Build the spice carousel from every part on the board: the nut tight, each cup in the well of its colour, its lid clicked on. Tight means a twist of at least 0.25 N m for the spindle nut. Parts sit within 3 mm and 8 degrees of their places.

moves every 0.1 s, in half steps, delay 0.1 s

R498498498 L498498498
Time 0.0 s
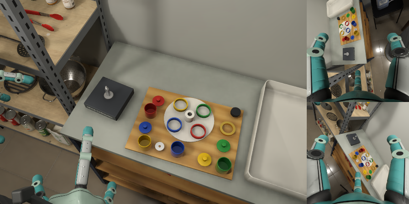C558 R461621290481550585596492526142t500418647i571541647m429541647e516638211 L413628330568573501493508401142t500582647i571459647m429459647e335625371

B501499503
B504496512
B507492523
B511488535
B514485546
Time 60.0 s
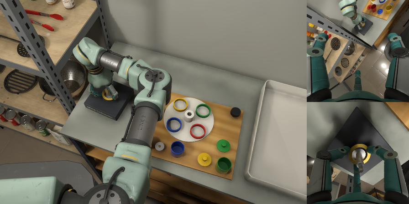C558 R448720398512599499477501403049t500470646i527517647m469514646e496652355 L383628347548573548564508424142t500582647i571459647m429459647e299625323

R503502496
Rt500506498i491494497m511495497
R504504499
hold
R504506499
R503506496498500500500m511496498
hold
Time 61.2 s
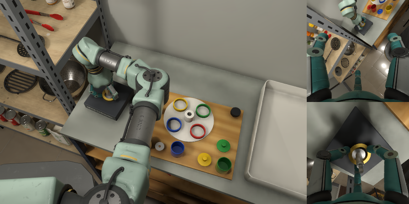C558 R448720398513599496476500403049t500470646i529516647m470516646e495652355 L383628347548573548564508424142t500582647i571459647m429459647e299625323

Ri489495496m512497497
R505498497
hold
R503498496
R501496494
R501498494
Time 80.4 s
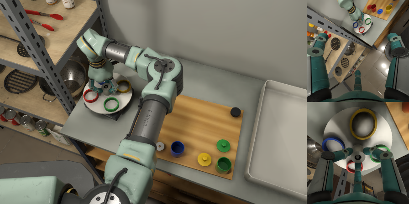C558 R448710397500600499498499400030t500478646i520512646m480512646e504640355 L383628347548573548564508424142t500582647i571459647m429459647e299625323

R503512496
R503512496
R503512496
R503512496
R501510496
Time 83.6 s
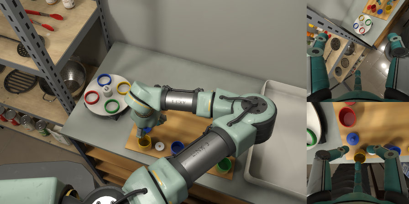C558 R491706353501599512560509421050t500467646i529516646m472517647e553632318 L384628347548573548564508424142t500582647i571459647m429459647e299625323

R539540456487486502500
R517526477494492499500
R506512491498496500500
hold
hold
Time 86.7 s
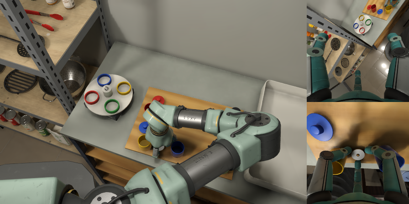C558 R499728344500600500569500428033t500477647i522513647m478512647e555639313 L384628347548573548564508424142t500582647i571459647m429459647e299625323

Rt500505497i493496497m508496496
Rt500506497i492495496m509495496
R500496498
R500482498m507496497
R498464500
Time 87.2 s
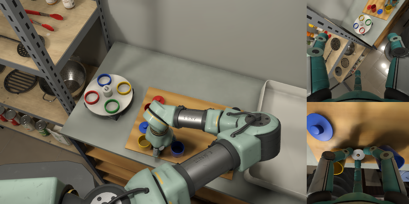C558 R499728344500600500569500428029t500478646i521512646m481511646e555639313 L384628347548573548564508424142t500582647i571459647m429459647e299625323

R493432505t500505498i493496497m505497497
R481406517
R458400541m505497498
R433410565498500498500
R413428588
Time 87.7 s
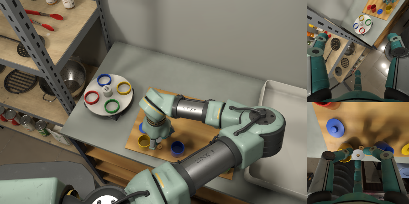C558 R495713347499600501569501428029t500478646i520512646m481511646e555634314 L384628347548573548564508424142t500582647i571459647m429459647e299625323

R400442600m507496497e412470614
R395454605e404474611
R395460605t500506498i493495497e395476605
R395468605
R393470606
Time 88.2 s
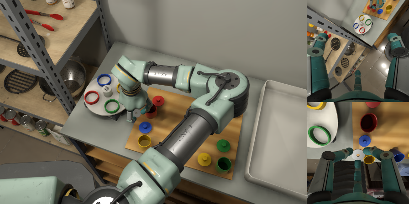C558 R476704368501600499569499428029t500478646i520512646m481511646e539629335 L384628347548573548564508424142t500582647i571459647m429459647e299625323

R393476608
R393482606
R397492605
R405502596
R430520571
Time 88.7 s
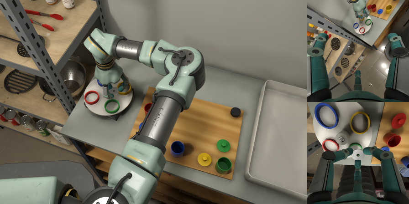C558 R455700389501600499569499428029t500478646i520512646m481511646e515627351 L384628347548573548564508424142t500582647i571459647m429459647e299625323

R456530543
R480526519
hold
R500504500
R502500498
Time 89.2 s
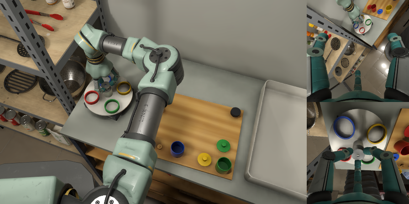C558 R447705397501600499569499428029t500478646i520512646m481511646e503630356 L384628347548573548564508424142t500582647i571459647m429459647e299625323

hold
hold
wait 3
R505496497
Ri493494497
hold
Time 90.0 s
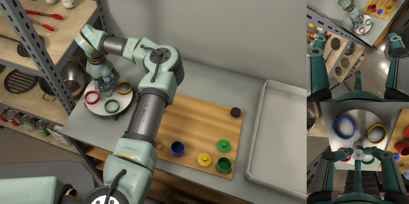C558 R448705397501600500569499428029t500478646i520512646m481511646e503631356 L384628347548573548564508424142t500582647i571459647m429459647e299625323

hold
hold
R501500496502500500500
R499502496504500501500
R499506496
R499510496
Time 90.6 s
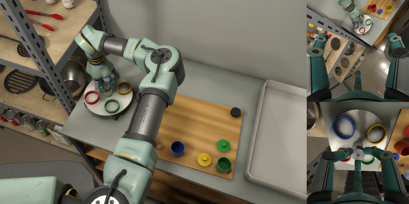C558 R448705397500600501569500428029t500478646i521511646m481511646e503631356 L384628347548573548564508424142t500582647i571459647m429459647e299625323

R501512496502500500500
R501514496
R502514498
R502514498
R502512498m506497498
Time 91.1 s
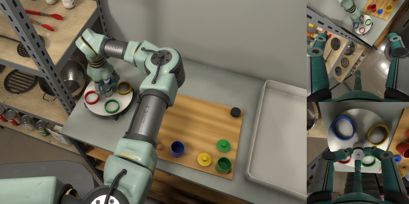C558 R448708397500600502569501428029t500478646i521511646m481511646e503632356 L384628347548573548564508424142t500582647i571459647m429459647e299625323

R500512498
R500512498
R501514496
R502496498
hold
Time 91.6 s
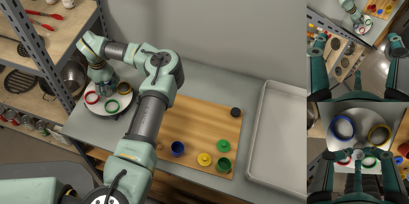C558 R447710397500600502569501428029t500478646i521511646m482511645e503634356 L383628346548573548564508424142t500582647i571459647m429459647e299625323

Ri492495497m504496499
hold
hold
hold
Rt500503499i496497498m503498499
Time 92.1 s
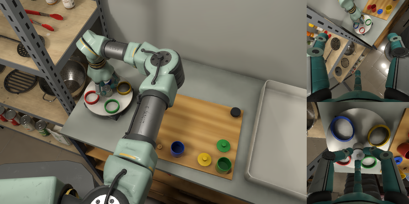C558 R447709397500600502569501428029t500478646i520511646m480511646e503634356 L384628347548573548564508424142t500582647i571459647m429459647e299625323

R500496498t500501500i499500500m501500500
R500492498t500499500i501501500m499501500
R500488498t500497500i502501500m498502500
R503476496t500496500i503501500m497502500
R509462496502498500500t500492500i506503500m494504500
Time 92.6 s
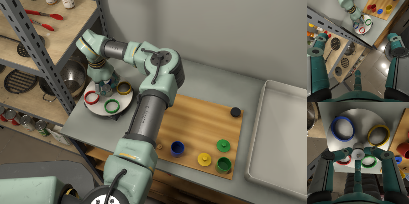C558 R447709397500600502569501428033t500476647i522512646m479512646e503633356 L384628347548573548564508424142t500582647i571459647m429459647e299625323

R538448491510494502500t500492500i506504500m493504500
R576442484522488502500
R623452474541480499500
R656468468558472494500
R674486461566468486500
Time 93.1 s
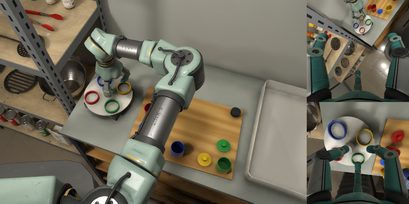C558 R460700395500599516574511434049t500467647i528516646m472516647e515627351 L383628347548573548564508424142t500582647i571459647m429459647e299625323

R678498460563464477500
R676504461544462469500
R676510463525462462500
R677512467508464459500
R679512468496464457500
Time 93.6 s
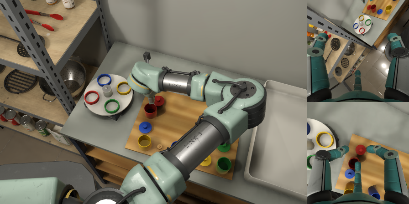C558 R496700389508587548590514460050t500467647i528516646m472516647e546627327 L384628347548573548564508424142t500582647i571459647m429459647e299625323

R679512468490464455500
R681512468485464459500
R683512469471464468500e540496418
R680512470457466480500e528488436
R671512475446468496500
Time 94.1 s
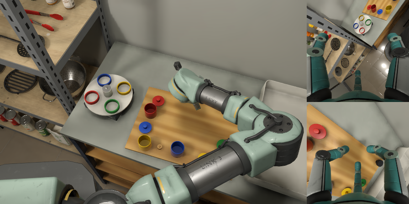C558 R532703384520588542598486484050t500467647i528516646m472516647e559627306 L384628347548573548564508424142t500582647i571459647m429459647e299625323

R657514478439470509500
R644514482443472520500
R629516483451474524500
R619522483461478523500e475522558
R592530486474482518500e473528556
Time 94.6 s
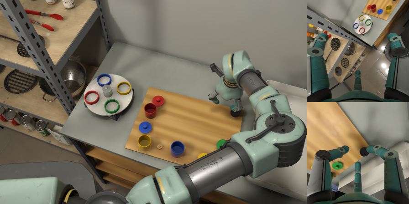C558 R563707379507599509599492508050t500467647i529516646m472516647e560625305 L384628347548573548564508424142t500582647i571459647m429459647e299625323

R563538489486486512500
R534530492
R515516495
R505504495
hold
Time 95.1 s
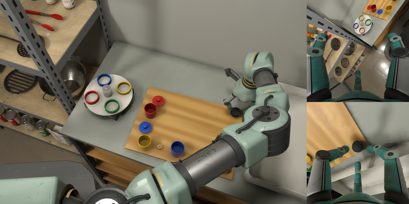C558 R573713377500600500599500515050t500467647i529516646m472516647e556630312 L384628347548573548564508424142t500582647i571459647m429459647e299625323

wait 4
R496496499
R494496499
hold
hold
R496494497
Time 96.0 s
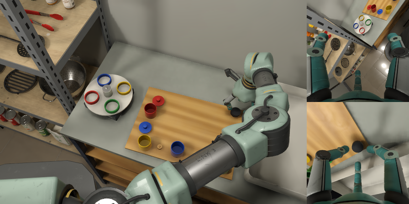C558 R573714377500600500599500515050t500467647i529516646m472516647e556630312 L384628347548573548564508424142t500582647i571459647m429459647e299625323

hold
hold
hold
R496510497
R496524497
R496542497
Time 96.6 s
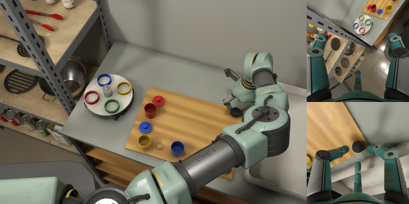C558 R573714377500600500599500515050t500467647i529516646m472516647e556630312 L384628347548573548564508424142t500582647i571459647m429459647e299625323

R498552498498500500500
R498550498
R499540496
R497524495
hold
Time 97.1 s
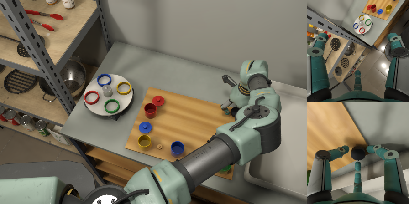C558 R573724377500600499599500515050t500467647i529516646m472516647e554635316 L384628347548573548564508424142t500582647i571459647m429459647e299625323

R498502498502500500500
R498498498
R498496498
hold
Rt500504500i497498500m503498500
Rt500511500i491495500m509495500
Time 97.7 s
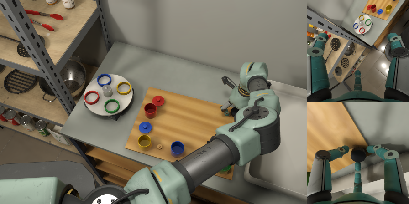C558 R573725377500600500599500515050t500467647i529516646m472516647e554636316 L384628347548573548564508424142t500582647i571459647m429459647e299625323

Rt500504499i495497499m505497499
Rt500502500i498499500m502499500
Rt500501500i499499500m501499500
Rt500508498i491495497m509495497
Rt500514495i484491493m516491493
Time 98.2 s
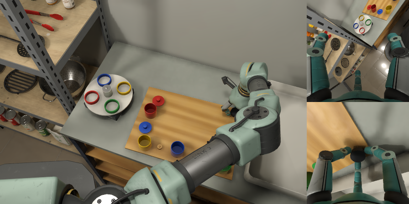C558 R573725377500600500599500515038t500474646i523513646m477513646e554636315 L384628347548573548564508424142t500582647i571459647m429459647e299625323

Rt500516494i481489491m519489491
R498494498t500515494
R498482498m517490491
R494464499
R475442502500494500500
R450424505500486500500
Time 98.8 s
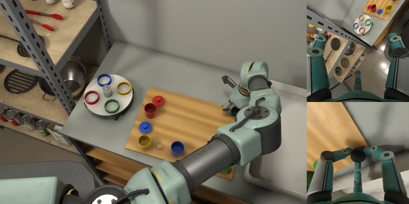C558 R573723377500600500599500515032t500477646i521512646m480512646e555635315 L384628347548573548564508424142t500582647i571459647m429459647e299625323

R413422510500476500500
R385428516500468500500
R364442520500462500500
R354452522500458500500e480466533
R348460521500454500500
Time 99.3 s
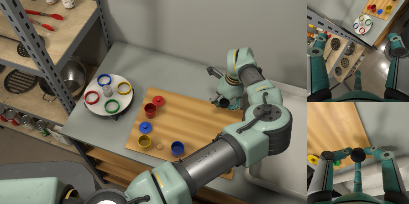C558 R557710380500600500595500531032t500477646i521512646m480512646e556627313 L384628347548573548564508424142t500582647i571459647m429459647e299625323

R348466521500450500500
R346470520498446500500
R346470520500444500500
R346470520500444502500
R346472520500442502500
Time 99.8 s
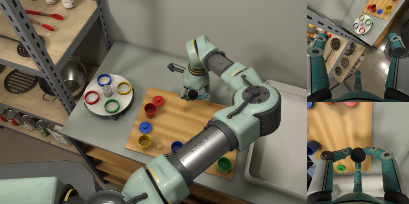C558 R527704385500600500579500561032t500477646i521512646m480512646e550622322 L384628347548573548564508424142t500582647i571459647m429459647e299625323

R346472520500442502500
R345474522500442500500
R346474520500444500500
R348474521500446500500
R348474521500448502500
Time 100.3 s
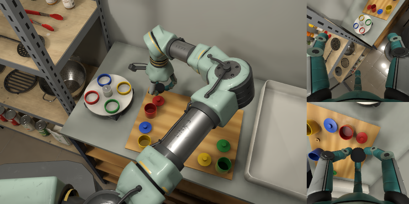C558 R496699390500600500549500587032t500477646i521512646m480512646e537618336 L384628347548573548564508424142t500582647i571459647m429459647e299625323

R348474521500450502500
R346478520500454502500
R348482521502456500500
R354492520502462500500
R367504518502470500500
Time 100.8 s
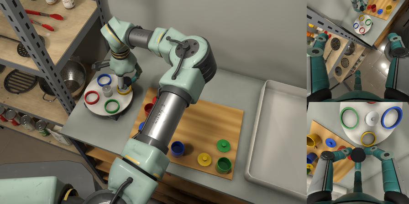C558 R466695394500600499517501598032t500477646i521512646m480512646e516615349 L384628347548573548564508424142t500582647i571459647m429459647e299625323

R402520513500478502500
R442530506
R475526502
hold
Ri483488491m517491492
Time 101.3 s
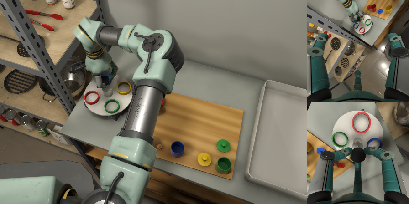C558 R447699397500600499502501600032t500477646i521512646m480512646e501618356 L383628347548573548564508424142t500582647i571459647m429459647e299625323

R500498498502500500500
hold
hold
R502498498
R505502497
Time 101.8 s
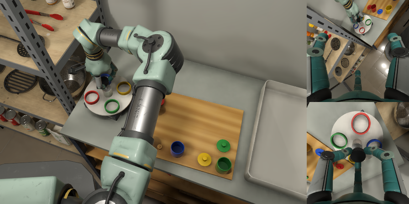C558 R447699397500600500502500600032t500477646i522512646m480512646e500618356 L383628347548573548564508424142t500582647i571459647m429459647e299625323

R505506495
R507510495
R505512495
R503514496
R503514496
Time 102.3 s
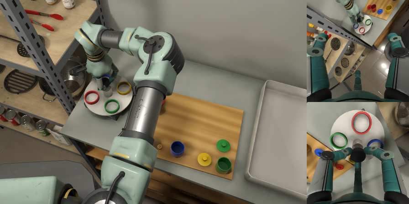C558 R448701397500600500502500600032t500477646i522512646m480512646e501619356 L384628347548573548564508424142t500582647i571459647m429459647e299625323

R501514496
R502512498
R500512498
R500498498i482489491m516490492
hold
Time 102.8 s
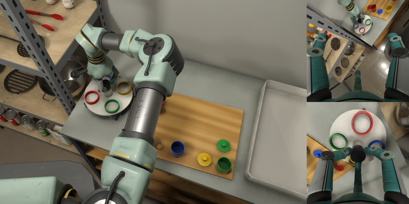C558 R448704397499600500502500600032t500476646i522512646m480512646e501621356 L384628347548573548564508424142t500582647i571459647m429459647e299625323

hold
hold
hold
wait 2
R500498498500522500500t500513494i484490492m514491493
R500498498500556500500i485491493m513492494
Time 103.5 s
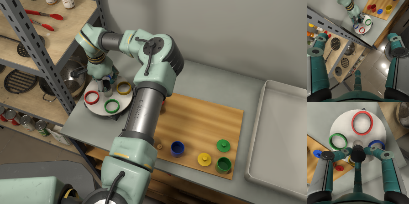C558 R448704397500600500503500600032t500476646i521512646m480512646e501621356 L384628347548573548564508424142t500582647i571459647m429459647e299625323

R500498498500588500500t500512495i486492493m512492494
R500500498500606500500
R500500498500614500500i485491493m513492494
R500500498500616500500
R502500498500618500500t500513494m514491493
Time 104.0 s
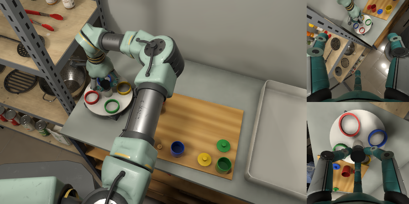C558 R448704397499600500559501580032t500476646i521512646m479512646e501622356 L384628347548573548564508424142t500582647i571459647m429459647e299625323

R502502498500618500500
R502502498500618498500
R502500498500618498500t500514494i484490492m515491493
R502500498500618500500t500515494i482489491m517490492
R502500498500618500500
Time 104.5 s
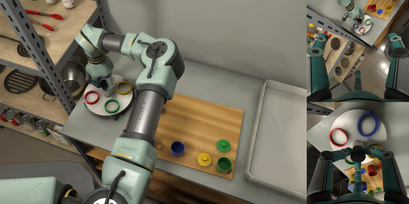C558 R448704397500600500599500513032t500476646i521512646m479512646e502625356 L383628347548573548564508424142t500582647i571459647m429459647e299625323

R502502498500618500500
R502502498500618500500
R502500498500618500500
R502500498500618500500
R502502498500618500500
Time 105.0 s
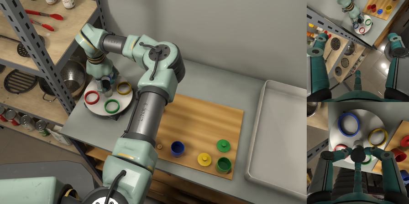C558 R447704397499600500578500437032t500477646i521512646m480512646e503627356 L383628347548573548564508424142t500582647i571459647m429459647e299625323

R502502498500618500500t500514494i483489491m516490492
R503502496500616500500
R503502496500616500500
R503502496500618500500
R503502496500618500500
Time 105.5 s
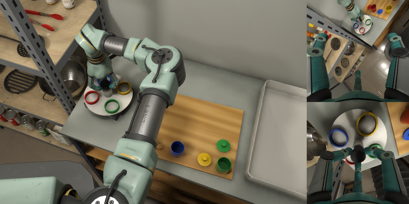C558 R447704397499600500509500400032t500477646i521512646m480512646e504630356 L383628347548573548564508424142t500582647i571459647m429459647e299625323

R503504496498618500500
R503504496498618500500
R503504496498618500500
R503504496500618500500
R503504496500618500500
